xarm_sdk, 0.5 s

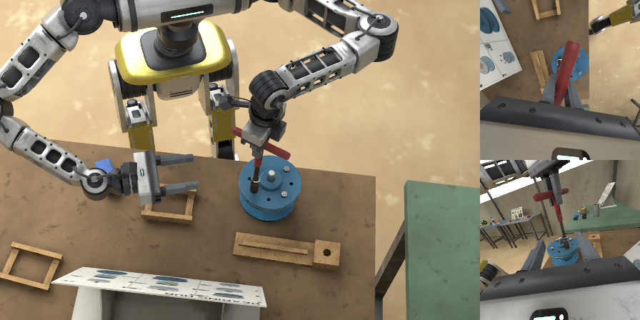R 392 -64 1010, 10 100 0, 100 -10 -1, 60. L 408 87 1070, 0 0 -100, -70 72 -1, 17. Base. Camera 1249 -288 2466, -50 20 -84, 28 96 6
right.set_servo_cartesian([392.1, -64.4, 1010.0, -109.3, -89.6, 13.8])
right.set_gripper_position(460)
left.set_servo_cartesian([407.9, 87.5, 1070.4, -179.7, 0.0, -135.7])
left.set_gripper_position(134)
base.move(0.0, 0.0, 0.0)

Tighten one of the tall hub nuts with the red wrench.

right.set_servo_cartesian([391.6, -64.2, 1010.4, -112.3, -89.6, 16.8])
left.set_servo_cartesian([404.9, 90.4, 1074.3, -178.3, 0.0, -135.7])
left.set_gripper_position(0)
base.move(-0.2, 0.0, 0.0)
